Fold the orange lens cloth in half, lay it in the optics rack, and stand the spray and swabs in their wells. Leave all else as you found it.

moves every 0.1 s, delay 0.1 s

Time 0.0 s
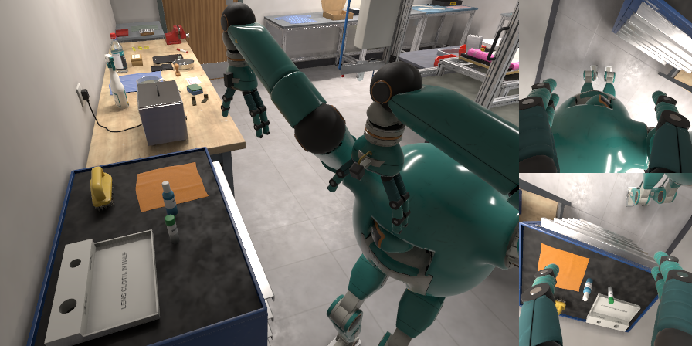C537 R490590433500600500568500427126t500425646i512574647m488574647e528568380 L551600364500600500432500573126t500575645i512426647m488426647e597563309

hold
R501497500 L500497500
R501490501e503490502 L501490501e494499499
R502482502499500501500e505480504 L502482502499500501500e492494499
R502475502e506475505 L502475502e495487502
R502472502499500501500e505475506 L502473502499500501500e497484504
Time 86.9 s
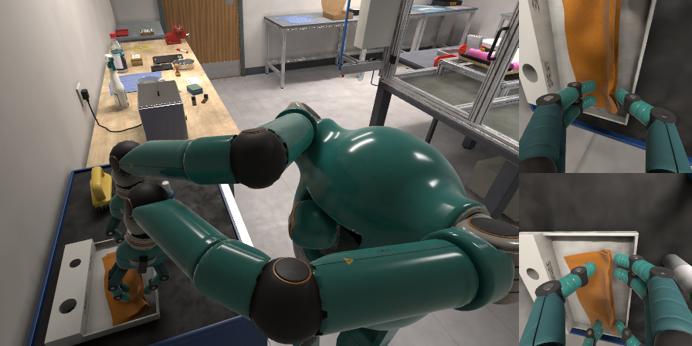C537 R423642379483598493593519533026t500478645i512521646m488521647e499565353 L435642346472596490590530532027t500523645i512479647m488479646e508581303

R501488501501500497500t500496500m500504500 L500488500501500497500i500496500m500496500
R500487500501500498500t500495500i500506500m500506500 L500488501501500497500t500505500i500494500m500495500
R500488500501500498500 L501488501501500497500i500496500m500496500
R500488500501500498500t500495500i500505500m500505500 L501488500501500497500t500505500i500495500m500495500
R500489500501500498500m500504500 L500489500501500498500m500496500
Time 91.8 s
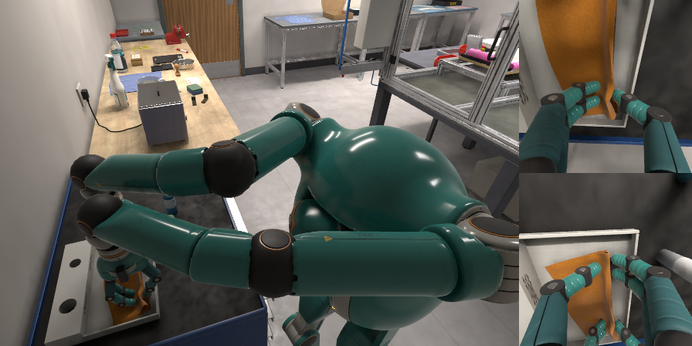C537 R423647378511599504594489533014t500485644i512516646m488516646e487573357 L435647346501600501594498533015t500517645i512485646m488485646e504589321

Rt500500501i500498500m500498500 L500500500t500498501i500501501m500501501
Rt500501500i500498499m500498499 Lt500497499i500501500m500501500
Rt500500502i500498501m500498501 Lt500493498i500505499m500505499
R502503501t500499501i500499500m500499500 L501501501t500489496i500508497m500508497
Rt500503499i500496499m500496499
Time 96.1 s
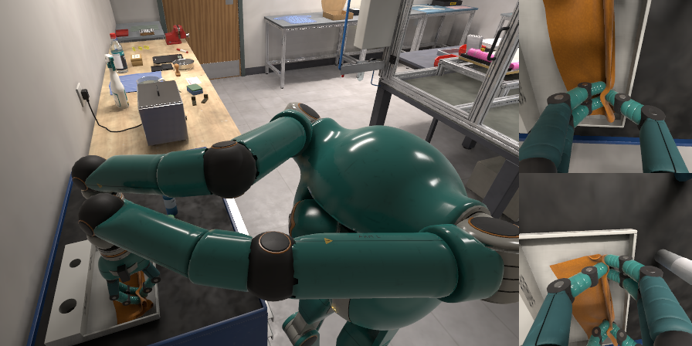C537 R424647379512599504594488533000t500494643i512507645m488508646e487573356 L435647347502600501594498533000t500507643i512493645m488493645e504588320

R500495500t500506498i500495498 L500494500t500494498
R500493500 L500493500
R500492500m500494498 L500492500i500504499
R499492500 L499492499m500505498
R499492500t500506497 L499492499i500505498
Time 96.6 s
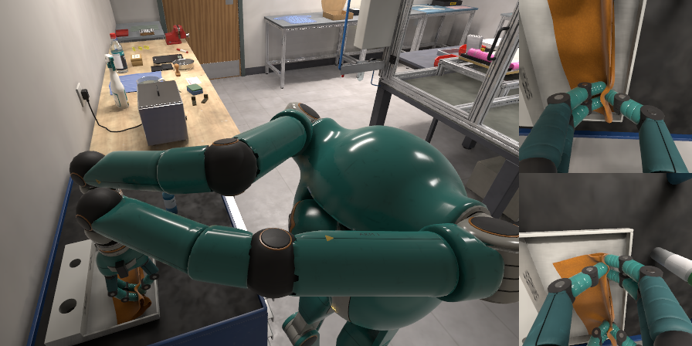C537 R424644379511599504594488533000t500494643i512507645m488507646e488572357 L435643347502600501594498533000t500507643i512493645m488493645e504586320

R499491500i500494498 L499492500
R499491500 L499491500
R499493500 L499492500
R499494500m500494497 L500494500
R499496500 L500497499
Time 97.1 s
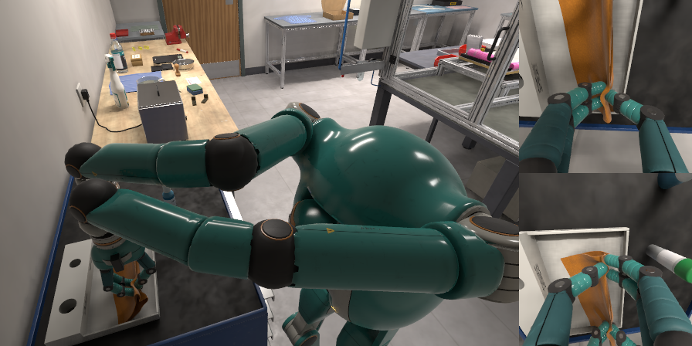C537 R423639379512599504594488533000t500494643i512506646m488507646e488570357 L435639346502600501594498533000t500507643i512493645m488493645e504584322

hold
Rt500507497
L500500500
hold
Lt500496499i500503499m500503499
Lt500502501i500498501m500498501
Lt500506502i500495502m500495502
Lt500507501m500495501
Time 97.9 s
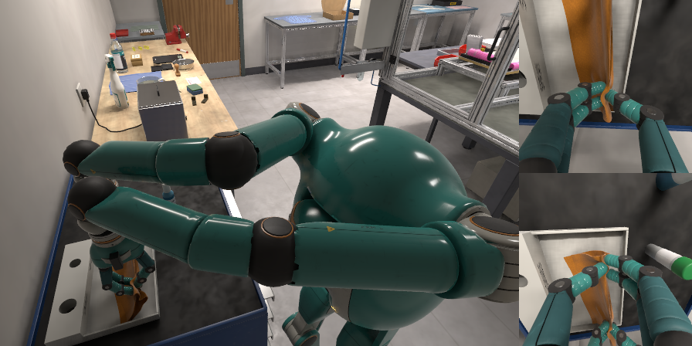C537 R423638379512599504594488533000t500494644i512507646m488507646e488569357 L435638346502600501594498533000t500507644i512492645m488492645e505584322

Rm500494498 Lt500505501
hold
hold
hold
hold
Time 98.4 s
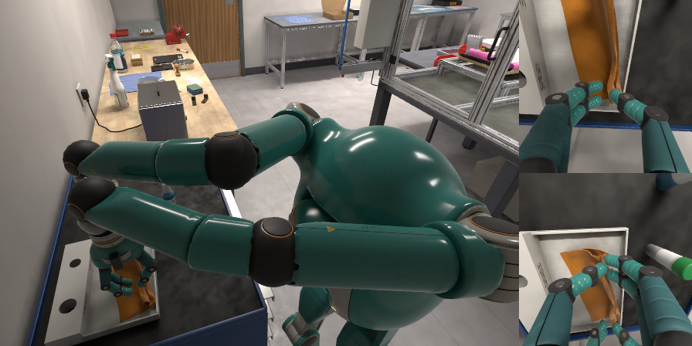C537 R423638379512599504594488533000t500494644i512507646m488506646e488569357 L435638346502600501594498533008t500514645i512489647m488488647e505584322

Li500501500
Lt500497499i500503499m500503499
Lt500498500i500502500m500502500
Lt500496499i500503499m500503499
Lt500498500i500503500m500502500
Lt500496500i500505500m500504500
Lt500497501
Lt500496500i500503500m500504500
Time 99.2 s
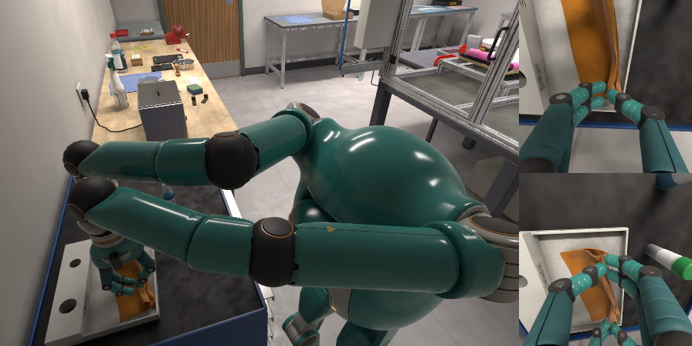C537 R423638379512599504594488533000t500494644i512507646m488506646e488569357 L435638346502600501594498533000t500509645i512493647m488492646e505584322

Lt500499500m500501500
Lt500496498i500504499m500503499
Lt500492496i500507497m500506497
Lt500490495i500508496m500507497
Lt500492496
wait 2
L501501501t500494498i500505498m500504499
L502501501t500500499i500500499m500499500
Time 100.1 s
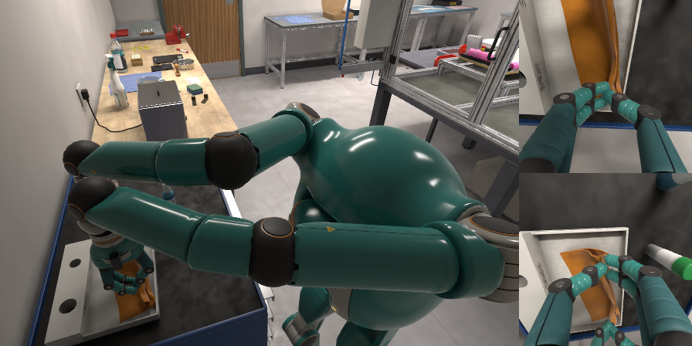C537 R423638379512599504594488533000t500494644i512507646m488506646e488569357 L435638346502600501594498533000t500504644i512497645m488496645e505584322

L502501501500500501500t500508501i500492501m500492501
L502501501t500507501i500493501m500494501
L502502501t500511502i500489501m500490501
L502503501499500501500t500505501i500494501m500495501
L502503501t500507500i500492500m500493500
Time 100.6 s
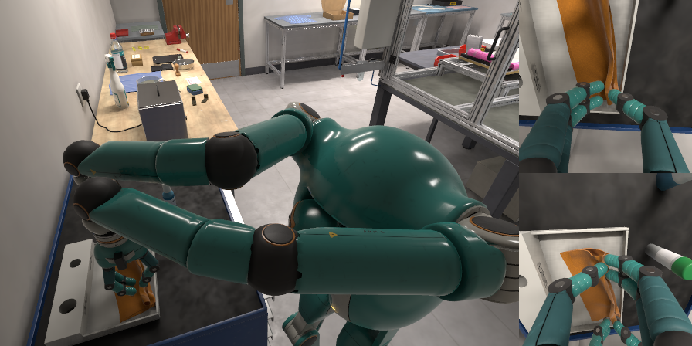C537 R423638379512599504594488533000t500494644i512507646m488506646e488569357 L436639347501600501594499533009t500514645i512488646m488488646e505583319

L501502501m500495500
L501503500
L501504500
L500506500
L500507501
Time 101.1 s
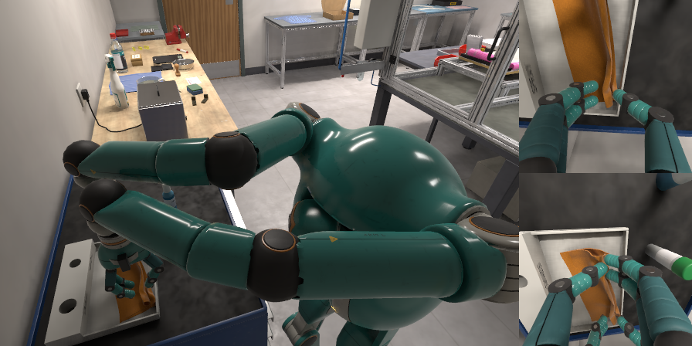C537 R423638379512599504594488533000t500494644i512507646m488506646e488569357 L436640347500600500594500533020t500519645i512482646m488482647e505584317

L501507501
L501507500
L500506499
L500505500
hold
